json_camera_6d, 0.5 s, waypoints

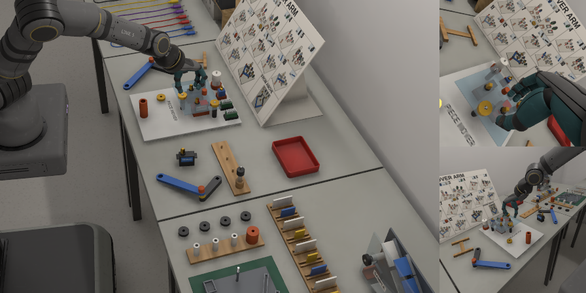R -85 -163 1624, -4 71 70, 85 -34 40, 37, tips 13 15 105, 18 64 106, 3 64 105. Camera 1134, 4 -71 -71
{"arm": {"position": [-0.085, -0.163, 1.624], "rotation": [-0.522, -0.618, 0.588, 0.852, -0.342, 0.397], "gripper": 0.037, "thumb": [0.013, 0.015, 0.105], "index": [0.018, 0.064, 0.106], "middle": [0.003, 0.064, 0.105]}}

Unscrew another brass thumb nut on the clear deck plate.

{"arm": {"position": [-0.085, -0.169, 1.618], "rotation": [-0.522, -0.618, 0.588, 0.852, -0.342, 0.397], "gripper": 0.037, "thumb": [0.013, 0.015, 0.105], "index": [0.018, 0.064, 0.106], "middle": [0.004, 0.065, 0.105]}}
